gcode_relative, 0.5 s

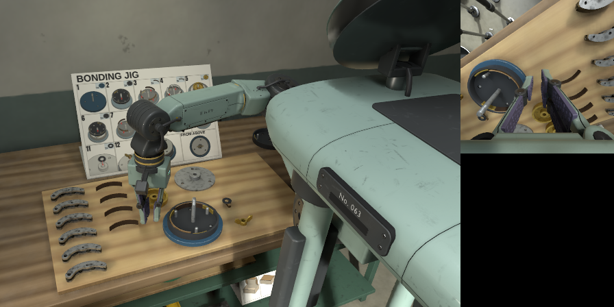R 488 286 78, 0 0 -100, 45 89 0, 15. Base. Camera -271 462 726, 77 -37 -52, -39 -92 8

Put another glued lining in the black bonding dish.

G91 G1 X17.4 Y17.0 Z-4.5 A0.1 B0.1 C-19.9 S14.6
